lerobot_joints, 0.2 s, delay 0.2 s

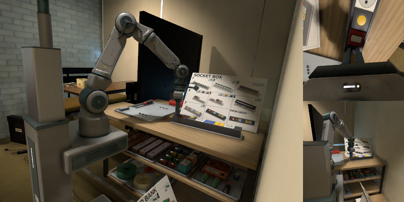R joints 10 19 -28 115 12 49 18, 421 -240 58, 0 0 -100, -89 -46 0, 15. Torso joints 463. Base. Camera -367 -729 323, 74 64 -22, 66 -75 5
{"j1.pos": 10.0, "j2.pos": 18.8, "j3.pos": -27.9, "j4.pos": 114.6, "j5.pos": 11.8, "j6.pos": 49.3, "j7.pos": 18.1, "grip.pos": 13, "t1.pos": 462.8, "forward.pos": 0.0, "left.pos": 0.0, "turn_left.pos": 0.0}

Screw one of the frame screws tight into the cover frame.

{"j1.pos": 10.0, "j2.pos": 18.8, "j3.pos": -28.0, "j4.pos": 114.6, "j5.pos": 11.8, "j6.pos": 49.2, "j7.pos": 18.1, "grip.pos": 9, "t1.pos": 462.8, "forward.pos": 0.0, "left.pos": 0.0, "turn_left.pos": 0.0}
